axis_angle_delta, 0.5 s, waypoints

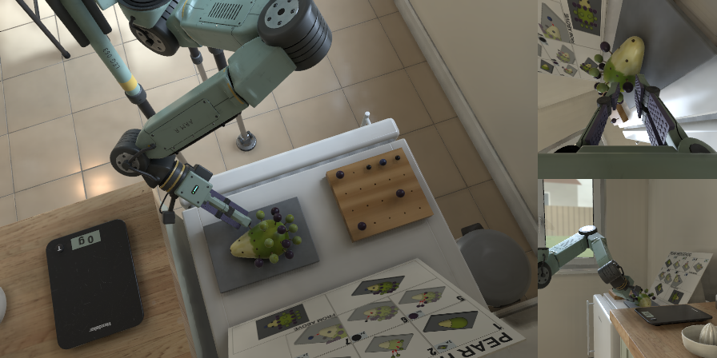R 645 -113 912, 74 37 -56, -55 -14 -82, 25. Base. Camera 861 -132 1699, -30 14 -94, 59 81 -6

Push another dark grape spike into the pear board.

position: -1.4 -0.6 0.9; rotation: -0.90 0.17 0.41 1.2
base: 0.0 0.0 0.0
